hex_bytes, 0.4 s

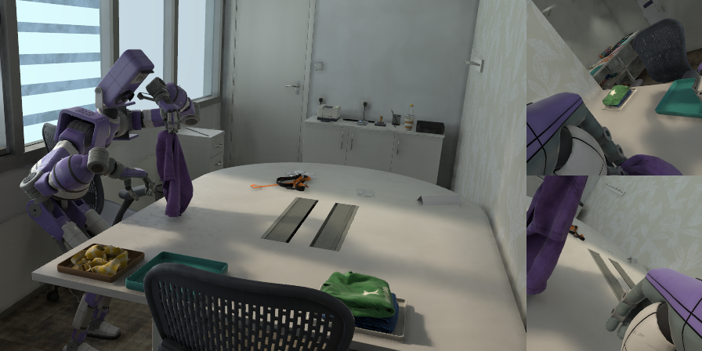R -411 588 1855, 27 94 21, 75 -34 56, 28, tips 15 25 124, 21 68 126, 4 68 125, -12 69 122. L -359 402 2155, 17 96 -21, -61 27 75, 0, tips 16 -36 125, 22 -51 126, 4 -52 125, -12 -47 122. Base. Camera 782, 1 26 97, 100 -6 0

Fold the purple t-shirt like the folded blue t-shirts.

800800800800800800B43800800800800800800800800800800800800800800800800800800FFF800800800800800800800800800800800800800800800
